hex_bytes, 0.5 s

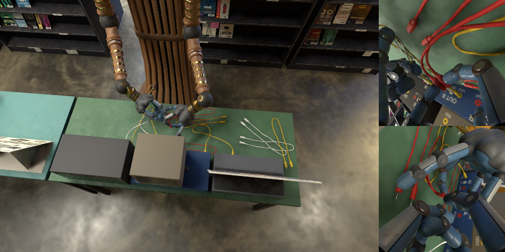R -187 1187 600, 77 45 -46, -27 -42 -87, 0, tips 0 16 154, 17 0 179, 0 -24 111, -17 0 179. L -148 1208 556, -72 67 -20, 67 74 8, 16, tips 0 17 163, 116 0 177, 0 -18 163, -124 0 174. Base. Camera 2061, -2 91 41, 100 3 0

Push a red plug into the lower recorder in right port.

7FF807818800800800FFF8007F78208008008008008008008008008008047F9806800800800FF1800800800800800800800800800800800800800800800
